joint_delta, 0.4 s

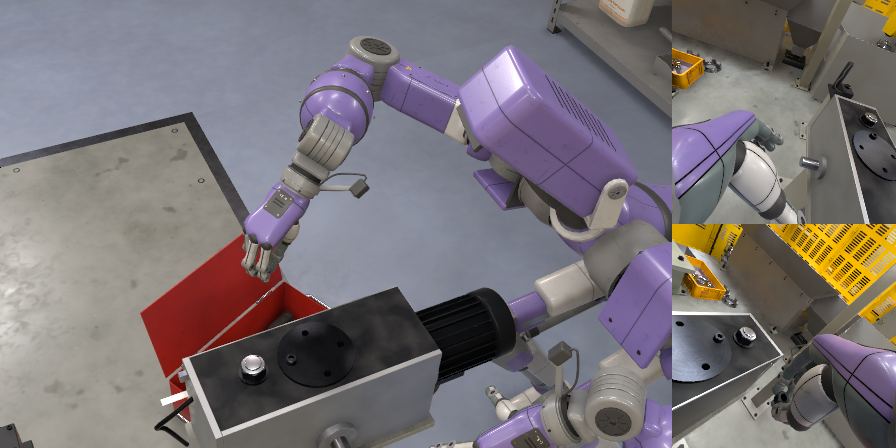R joints 149 63 -87 117 73 -61 33, 635 -187 685, 18 0 -98, 89 42 17, 7, tips 14 36 124, 24 59 125, 6 57 125, -10 43 56. L joints 59 71 11 144 81 -75 95, 489 177 676, 7 -74 -66, -91 -32 27, 96, tips 15 12 123, 21 -106 124, 4 -106 125, -13 -107 122. Torso joints 4. Camera 959 648 1690, -33 -62 -71, -90 43 4

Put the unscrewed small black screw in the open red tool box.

R432593455565366509614493t500511496i498493497m501495497r500500500 L500500499500499500500500 T501
